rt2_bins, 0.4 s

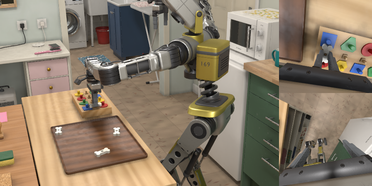R 378 -278 346, 0 0 -100, 0 -100 0, 110. L 423 316 57, 0 1 -100, 79 -61 -1, 17. Base. Camera -745 1698 800, 51 -78 -36, -84 -54 -3

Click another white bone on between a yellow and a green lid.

0 128 128 128 128 128 128 0 128 128 131 128 128 128 182 128 128 128
